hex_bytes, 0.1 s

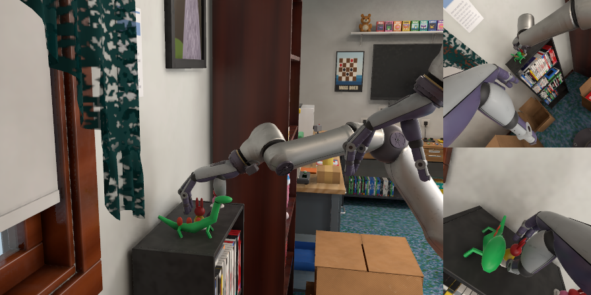R -57 361 1070, -25 97 3, -96 -26 12, 41, tips 16 23 136, 25 81 138, 6 80 138, -14 80 134. L 307 190 798, 0 100 0, 90 0 -43, 106, tips 17 12 136, 28 -115 137, 5 -116 138, -18 -116 134. Camera 404, 0 18 98, 100 0 0

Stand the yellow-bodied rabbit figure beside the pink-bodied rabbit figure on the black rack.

800800800800800800ABD8018188017FE7ED8008007E88008037E3800800800800800800800000800800800800800800800800800800800800
